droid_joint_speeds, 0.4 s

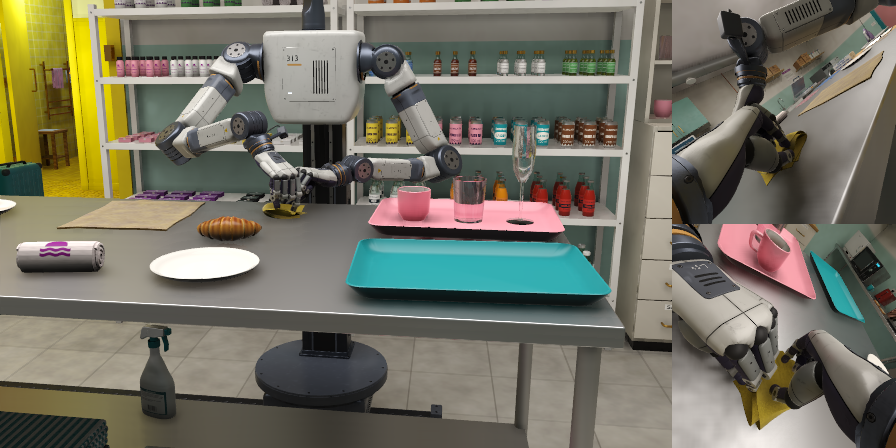R joints 45 24 -57 101 50 -68 0, 512 14 927, 0 0 -100, 50 86 0, 24, tips 15 19 124, 16 74 125, 7 43 74, -10 40 66, -21 39 59. L joints 0 31 -38 117 24 -15 -3, 455 7 924, 51 -48 -72, -48 53 -70, 0, tips 15 -37 125, 16 -56 125, 6 -44 74, -10 -40 66, -21 -39 60. Torso joints 770. Base. Camera 2134 417 1288, -96 -16 -24, -17 99 -1

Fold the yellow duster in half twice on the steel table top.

[0.00, 0.00, 0.00, 0.00, 0.00, 0.00, 0.00, 0.75, 0.000, 0.000, 0.000, 0.000, 0.000, 0.000, 0.000, 0.000, 0.000, 0.000, 0.000, 0.000, 0.000, 0.000, 0.000, 0.00, -0.01, 0.00, -0.01, -0.01, 0.00, 0.00, 1.00, 0.000, 0.000, 0.000, 0.000, 0.000, 0.000, 0.000, 0.000, 0.000, 0.000, 0.000, 0.000, 0.000, 0.000, 0.000, 0.000, 0.000, 0.000, 0.000]
